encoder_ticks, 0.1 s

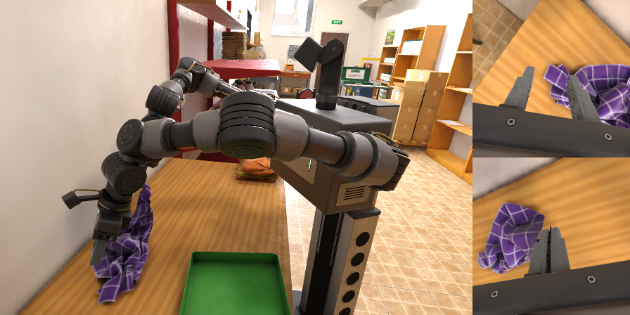R joints 116 16 -117 92 -70 7 20, 619 -174 988, 28 -9 -95, -58 -81 -9, 2. L joints 111 6 -127 66 -54 15 -26, 722 125 966, 36 -4 -93, -4 -100 2, 44. Torso joints 681. Base. Camera 625 725 1414, -34 -87 -36, -94 35 4
3371,2228,712,3091,1248,2129,2281,2,3311,2113,604,2797,1438,2216,1748,44,681,0,0,2048

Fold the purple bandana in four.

3420,2250,716,3148,1246,2186,2318,0,3310,2113,605,2798,1439,2214,1748,44,682,0,0,2048
